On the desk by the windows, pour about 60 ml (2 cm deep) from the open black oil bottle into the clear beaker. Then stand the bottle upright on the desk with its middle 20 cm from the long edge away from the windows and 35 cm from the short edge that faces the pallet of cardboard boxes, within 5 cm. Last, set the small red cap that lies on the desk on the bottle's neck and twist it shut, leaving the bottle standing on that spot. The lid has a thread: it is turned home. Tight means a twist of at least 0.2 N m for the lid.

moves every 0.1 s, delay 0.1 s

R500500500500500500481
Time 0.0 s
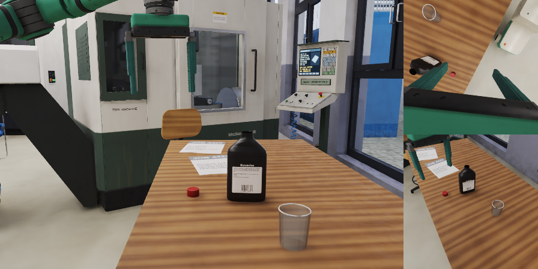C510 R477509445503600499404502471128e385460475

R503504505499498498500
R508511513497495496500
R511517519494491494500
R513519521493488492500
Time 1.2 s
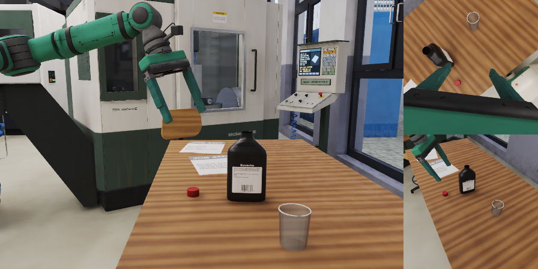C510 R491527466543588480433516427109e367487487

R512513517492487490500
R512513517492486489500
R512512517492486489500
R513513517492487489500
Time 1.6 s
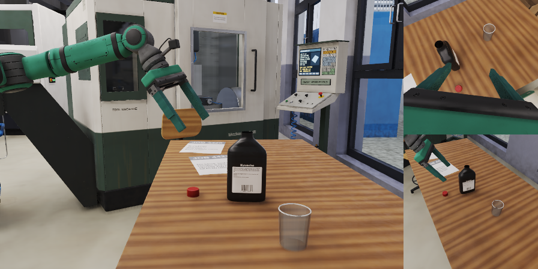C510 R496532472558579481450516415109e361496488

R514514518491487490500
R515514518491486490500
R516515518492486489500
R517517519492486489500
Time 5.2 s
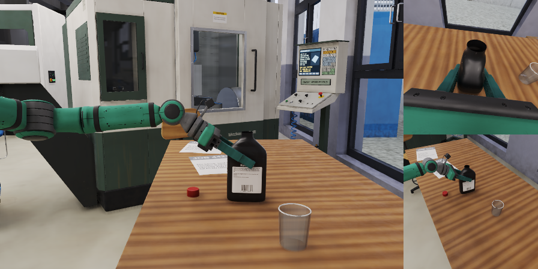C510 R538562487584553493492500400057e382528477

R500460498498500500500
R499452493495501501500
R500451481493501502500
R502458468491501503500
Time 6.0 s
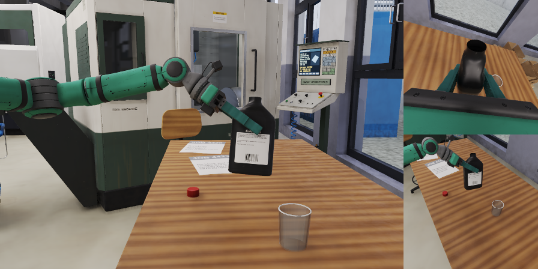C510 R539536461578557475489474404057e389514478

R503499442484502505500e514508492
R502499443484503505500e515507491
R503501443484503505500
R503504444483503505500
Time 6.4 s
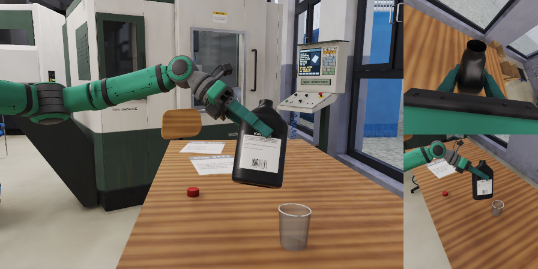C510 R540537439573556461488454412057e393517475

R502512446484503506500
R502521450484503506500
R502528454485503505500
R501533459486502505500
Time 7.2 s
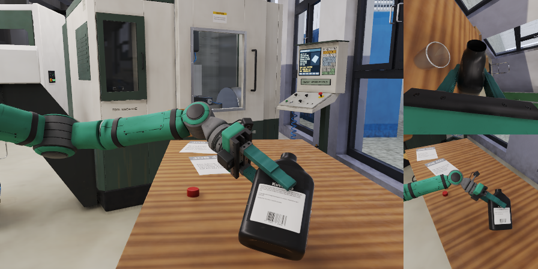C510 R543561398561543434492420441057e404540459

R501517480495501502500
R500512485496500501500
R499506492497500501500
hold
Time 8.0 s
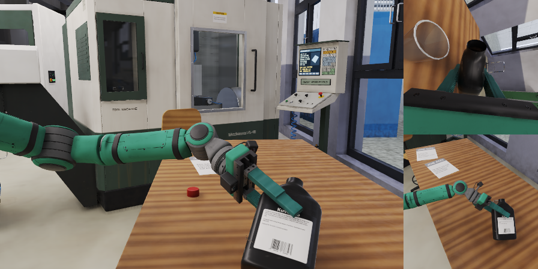C510 R543567391559540430495416447057e405546455

R497507498488500505500
R498506498489500505500
R498506498489500505500
R498504499489499505500
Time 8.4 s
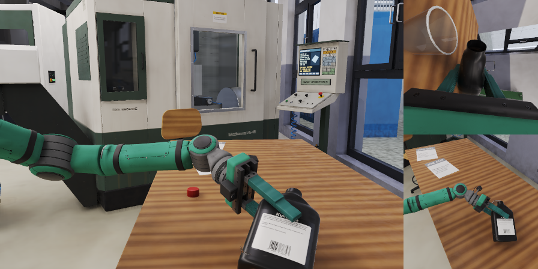C510 R542570390557534425500409459057e405550452

R498498500489499505500
R499492500490500504500
R499493500493500503500
hold
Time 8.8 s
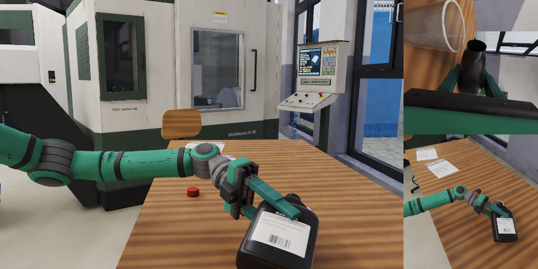C510 R541570390555526421507404473057e405553449

hold
hold
hold
hold
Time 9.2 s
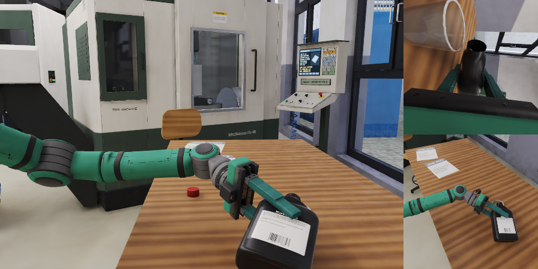C510 R541570390555526421507404473057e405553449

R500494500495500502500
R500490500491500503500
R500493500493500503500
hold
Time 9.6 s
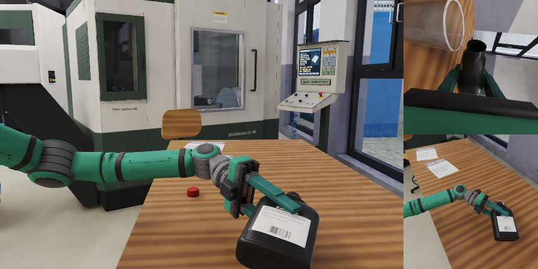C510 R542568390554522419510403480057e406553448

hold
hold
R499498500
R499497500
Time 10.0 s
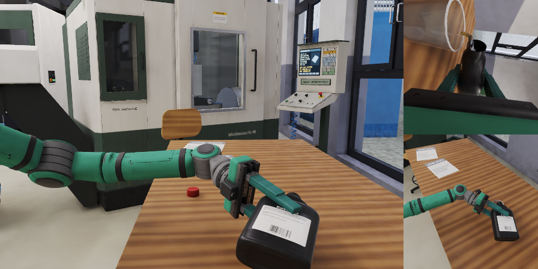C510 R541568390554522419510403480057e406553448

R499495500496500501500
R500493500493500502500
R500494500494500502500
hold
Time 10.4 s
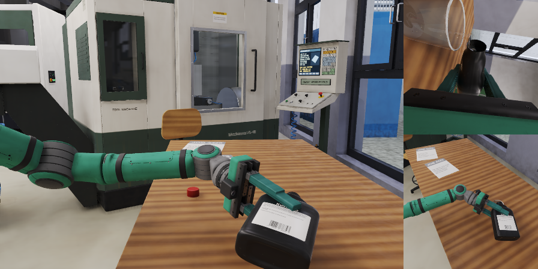C510 R541566389554519418512402485057e406554448

hold
hold
hold
hold
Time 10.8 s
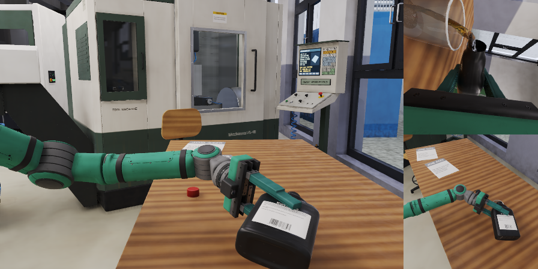C510 R541566390554519418513402486057e406554448

hold
hold
hold
R500498500
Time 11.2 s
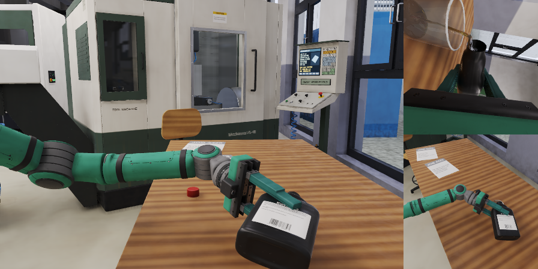C510 R541566390554519418513402486057e406554448

hold
R500498500
R500498499
hold
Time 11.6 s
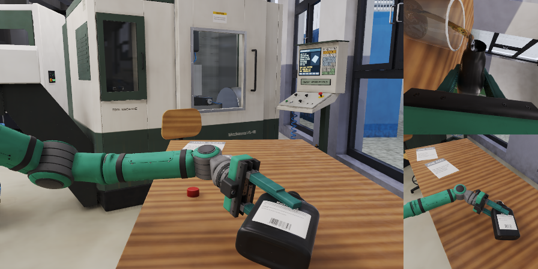C510 R542566390554519418513402486057e406553448

hold
hold
R499499501
hold
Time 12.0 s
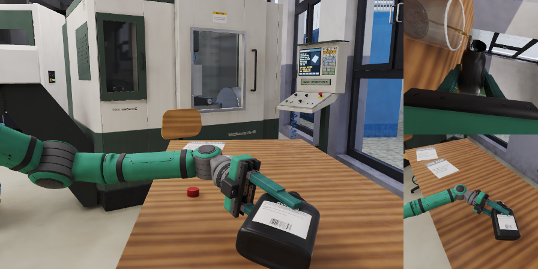C510 R541566390554519418513402486057e406554448

hold
hold
hold
hold
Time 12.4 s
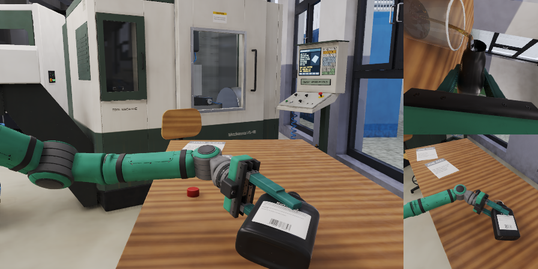C510 R541566390554519418513402486057e406554448

R500497500
hold
hold
hold
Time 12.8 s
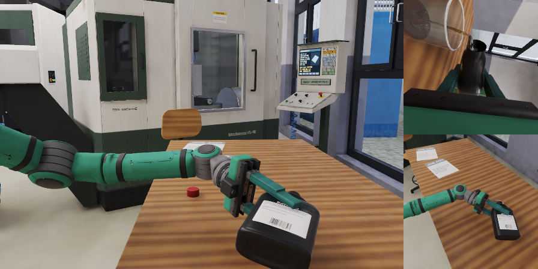C510 R542566390554519418513402486057e406553448

hold
hold
hold
R499499500500500500500
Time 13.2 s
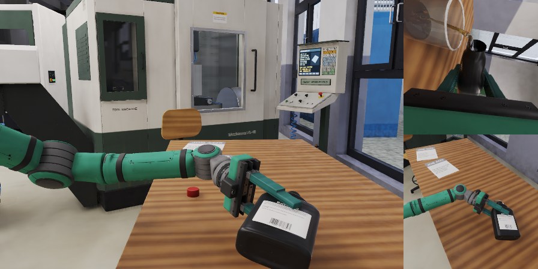C510 R542566390554519418513402486057e406554448

R499504500504500498500
R500509500509500495500
R500511500512500494500
R500510501511500495500
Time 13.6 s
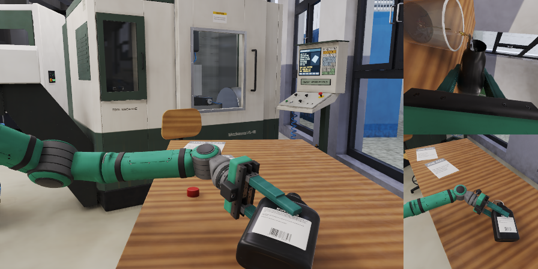C510 R542570389555526421507404473057e405553449

R499505502506501497500
hold
hold
R500498500
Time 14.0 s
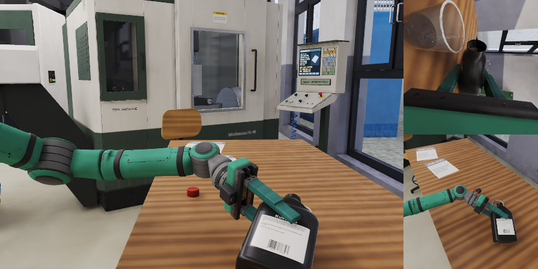C510 R541571390555530422504406466057e405552450

R500498500
R500498499
hold
hold
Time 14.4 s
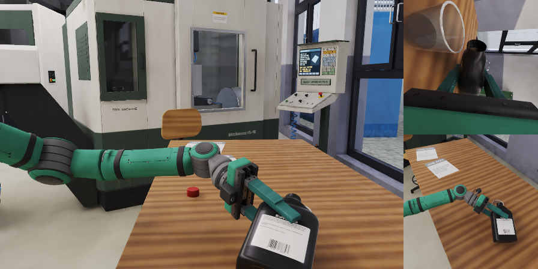C510 R542571390555530422504406466057e405552450

hold
hold
hold
hold
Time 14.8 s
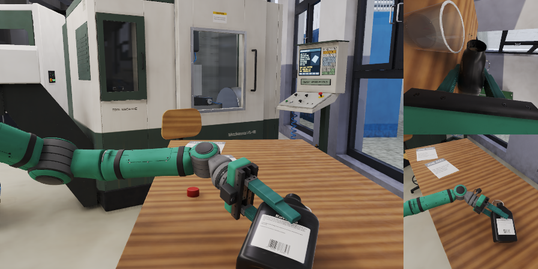C510 R542571390555530422504406466057e405552450

R500496501503500498500
R500493502508500496500
R501488503512500494500
R501486504514500493500e498486512
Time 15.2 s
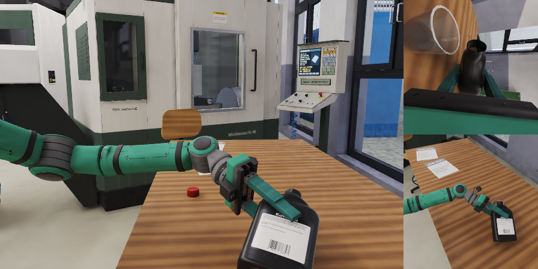C510 R542569391558536427498411454057e405548453

R502485506514500493500e499484512
R502485507514500493500e499482512
R502481508514501492500e500479513
R500478509514501492500e499477514
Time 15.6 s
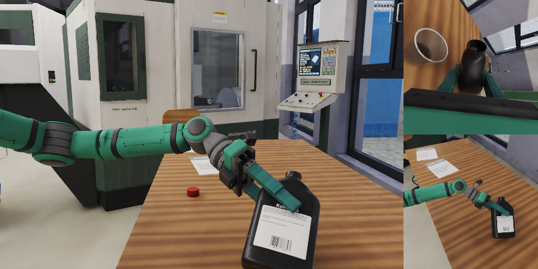C510 R543564393562545436490424436057e404542458

R491477511515502492500e492479517
R481479509515502492500e484483520
R475487508514503492500e478488520
R473494505514503492500e477493517
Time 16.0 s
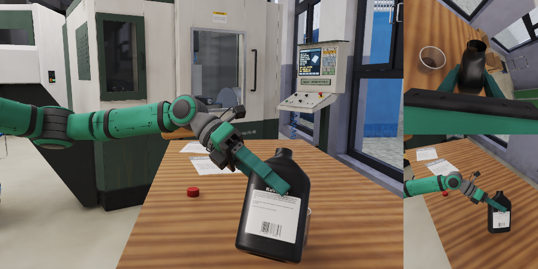C510 R537555398567552447478446419057e398531468

R473498505514503492500
R474498504514503492500
R475498504514503492500
R475498504514503492500
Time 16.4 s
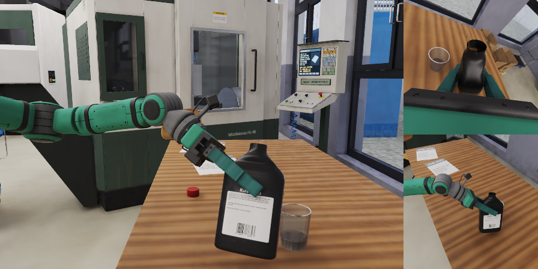C510 R525555400573554458469471409057e388529474

R475498504513503493500
R475499504512503493500
R476501504510502494500
R477505503508502495500
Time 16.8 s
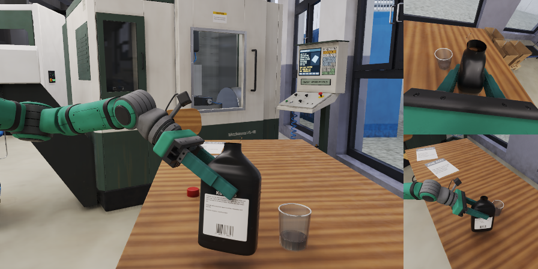C510 R515556402577553466464492407057e378531477

R482511502505501497500e484507503
R489516501502501499500
R495515501
R498512500501500500500
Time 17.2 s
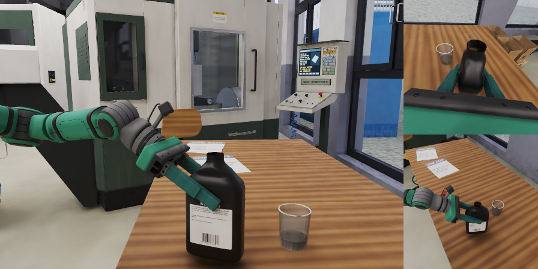C510 R509562402578553467463498407057e372535478

R499506500
R499501500
hold
hold
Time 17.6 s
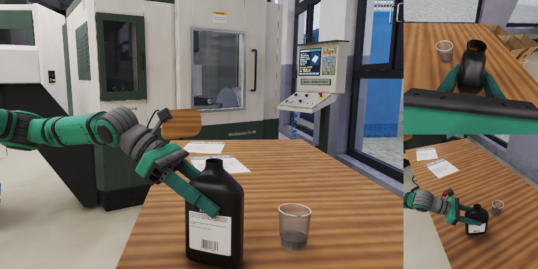C510 R509563402579553468463499407057e372536477

R500501500501500500539
hold
hold
hold
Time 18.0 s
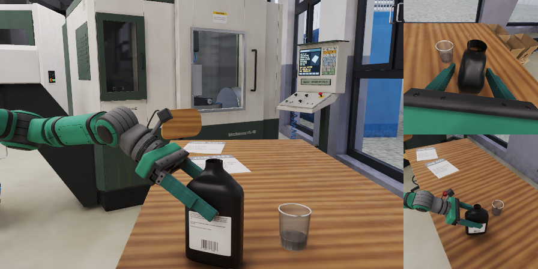C510 R509564402579553469463500407096e372536477

hold
hold
R495495502
R485488506
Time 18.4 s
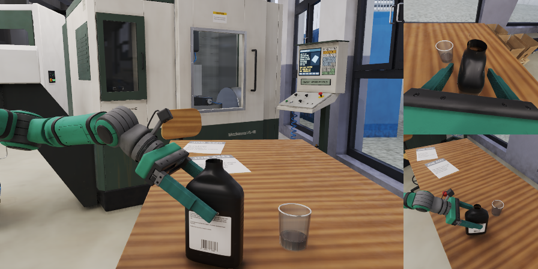C510 R509563403579553469463500407096e372536478

R475481510500499500500
R468475513500498502500e473481513
R465469515501496504500e476471515
R466465514502494506500
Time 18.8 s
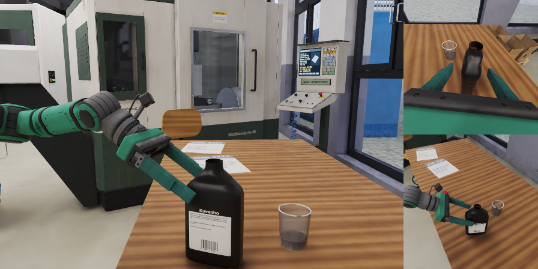C510 R495552409579555472467500406096e361529483

R474462515503492508500
R486459518503491510500
R496465528502490511500
R502478542502489512500e506452505
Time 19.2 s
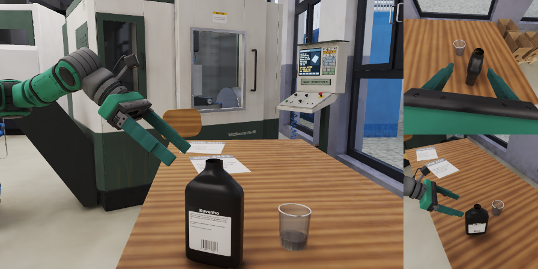C510 R488536417573566485480500402096e361509487

R504490552502488512500e503460503
R505496555502487512500
R504500554501487513500
R504501552501487513500
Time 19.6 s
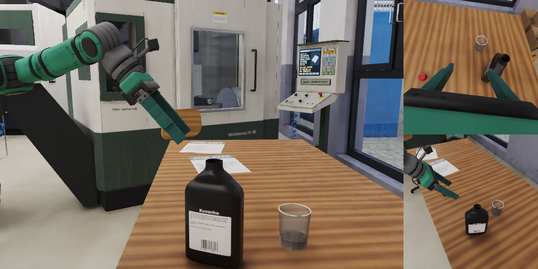C510 R490534441561579498498499400096e363495488

R504501550500487513500
R503502551499486513500
R503502551499486513500
R502502552499486513500
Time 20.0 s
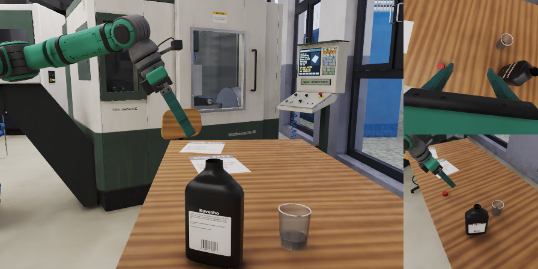C510 R492535462544590507518499402096e369486486

R503503551498487512500
R503506551497487512500
R503514548496487512500
R503524543496487511500
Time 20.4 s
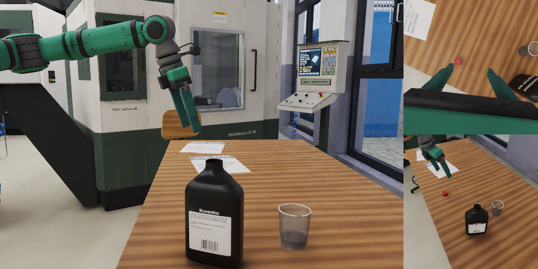C510 R493538485524597509537499407096e380482483

R502535534496488511500
R501544524496489510500
R500550514497489509500
R499552507497490508500
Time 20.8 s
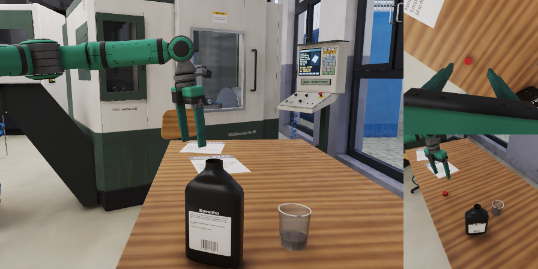C510 R493556496508600504553499415096e392489478

R499549501497492506500
R499543499498494504500
R499535499499496503500
R500527499
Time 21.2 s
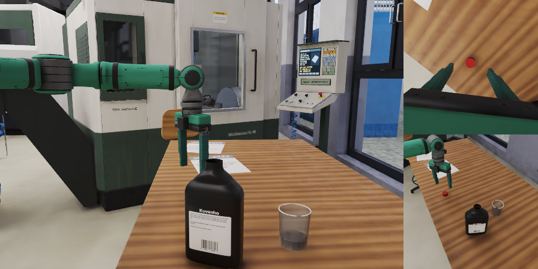C510 R493575496500600500561500421096e398499475

R500517500500500500500
R500508500
hold
hold
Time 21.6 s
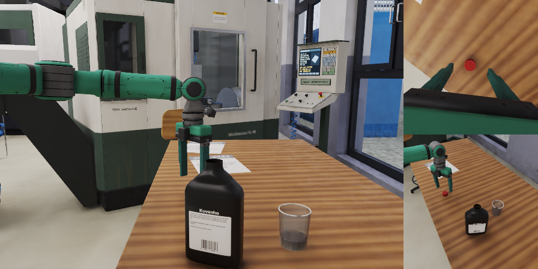C510 R493579496500600500561500421096e399501474

R499509501500500500474
R498519502
R498523501
R500521501
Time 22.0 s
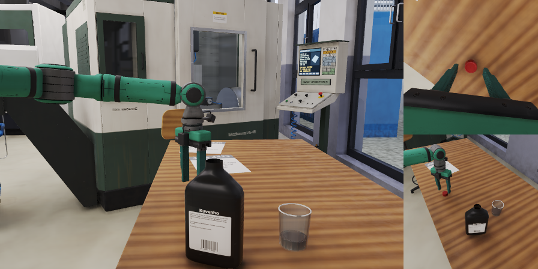C510 R492586496500600500561500421070e399505474

R500517501
R500513500
R500507500
hold
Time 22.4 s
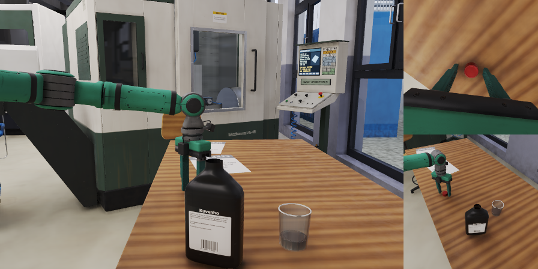C510 R492592497500600500561500421070e399508473

hold
hold
R500499500500500500460
R500500500500500500460
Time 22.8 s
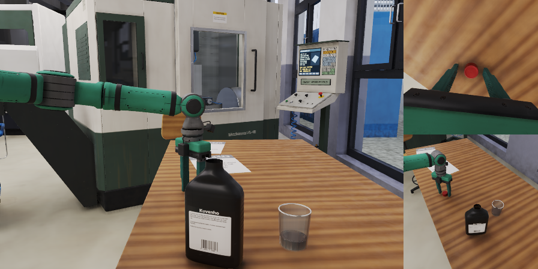C510 R492592497500600500561500421070e399508473

R500500500500500500460
hold
hold
hold
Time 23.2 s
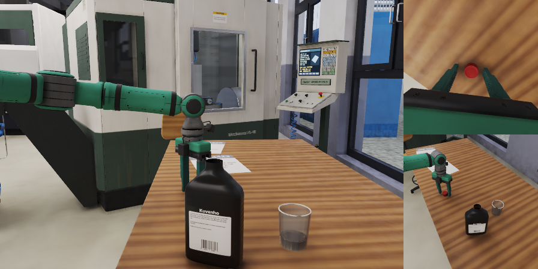C510 R492592497500600500561500421044e399508473

R500500499500500500460
R500500500500500500490
R500492500500499500490e498500501
R500479500500498500490
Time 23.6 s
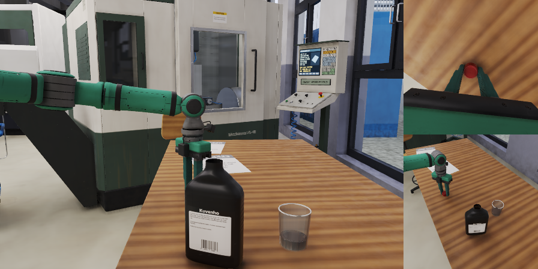C510 R492591497500600500562500421038e399508473

R500466499500496499500
R500456499499493498500
R502450497499491496500
R504447494499489493500
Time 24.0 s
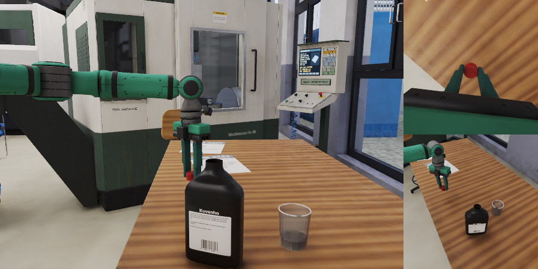C510 R493573496504600500569497428038e395499476

R504447492499487491500
R503447489499487490500
R504449485498486490500
R504452482497485489500
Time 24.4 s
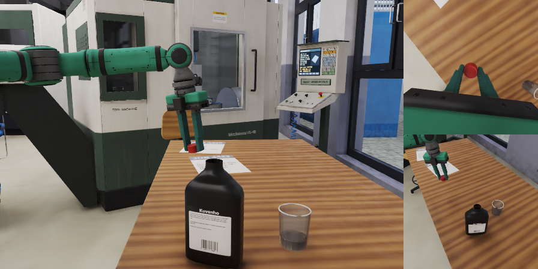C510 R494549491518598501581486443038e386489481

R505455476496485489500
R506458469495485490500
R507463463494485492500e493490501
R506469458493485495500e499491499
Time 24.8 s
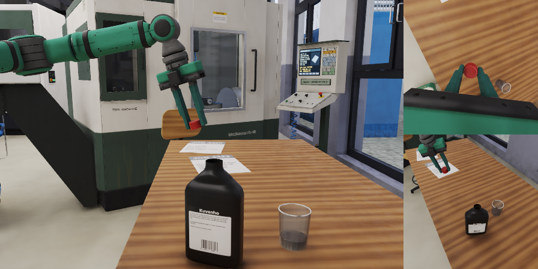C510 R497531479532595501589470465038e379483483

R506477453492484497500e506490497
R507483447492484499500e513489494
R505490448492484502500e517490492
R504495447491484504500e521492490
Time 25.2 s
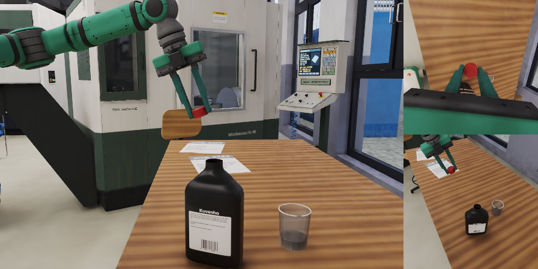C510 R499523459535594499593465487038e382479481

R504498448491484505500e523494489
R504500447492485505500
R504501446492486506500
R504500445493487507500
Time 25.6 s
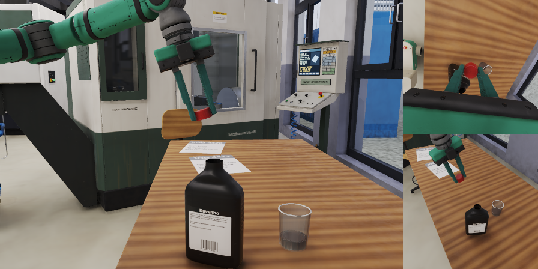C510 R501523433528596494595474517038e395475475

R505501447494489506500
R505503450496490505500
R504508458497492503500
R503513466498494502500
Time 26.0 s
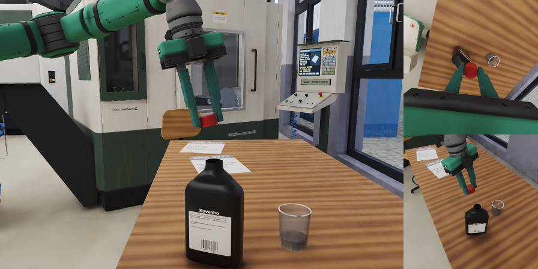C510 R503525411521597492593482533038e406472466

R501516478498496501500
R501517487499498500500e506512498
R500513495
R500506498
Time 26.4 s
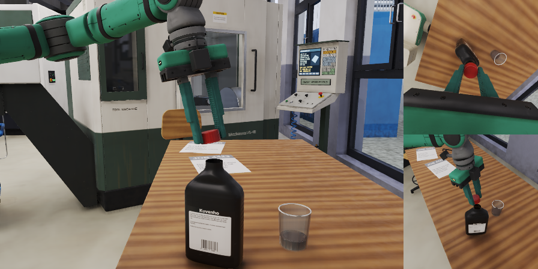C510 R504532404521597492591484537038e410476465

hold
hold
hold
hold
